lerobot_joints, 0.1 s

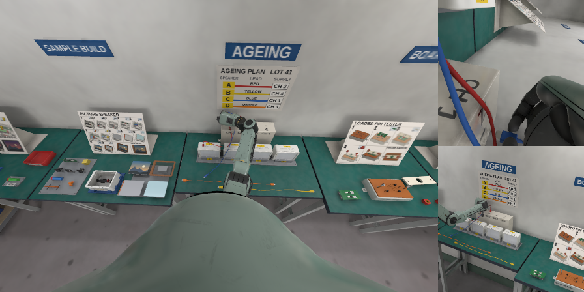R joints 18 32 64 66 -61 -141, 842 -58 980, 89 0 -46, 5 99 10, 2, tips 22 40 129, 25 69 132, 8 53 80, -13 50 71. Torso joints 706. Base. Camera 103 -1 1676, 58 -1 -82, -2 -100 0
{"j1.pos": 18.1, "j2.pos": 31.9, "j3.pos": 63.5, "j4.pos": 66.2, "j5.pos": -61.1, "j6.pos": -141.3, "grip.pos": 2, "thumb_x.pos": 21.9, "thumb_y.pos": 39.5, "thumb_z.pos": 129.2, "index_x.pos": 24.5, "index_y.pos": 68.8, "index_z.pos": 131.8, "middle_x.pos": 8.4, "middle_y.pos": 52.7, "middle_z.pos": 80.2, "ring_x.pos": -13.5, "ring_y.pos": 49.9, "ring_z.pos": 71.3, "t1.pos": 705.9, "forward.pos": 0.0, "left.pos": 0.0, "turn_left.pos": 0.0}

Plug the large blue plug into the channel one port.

{"j1.pos": 17.9, "j2.pos": 32.7, "j3.pos": 62.3, "j4.pos": 66.4, "j5.pos": -60.7, "j6.pos": -141.7, "grip.pos": 1, "thumb_x.pos": 22.4, "thumb_y.pos": 43.7, "thumb_z.pos": 127.2, "index_x.pos": 25.2, "index_y.pos": 64.1, "index_z.pos": 129.6, "middle_x.pos": 8.4, "middle_y.pos": 52.7, "middle_z.pos": 80.4, "ring_x.pos": -13.5, "ring_y.pos": 50.2, "ring_z.pos": 70.8, "t1.pos": 705.9, "forward.pos": 0.0, "left.pos": 0.0, "turn_left.pos": 0.0}
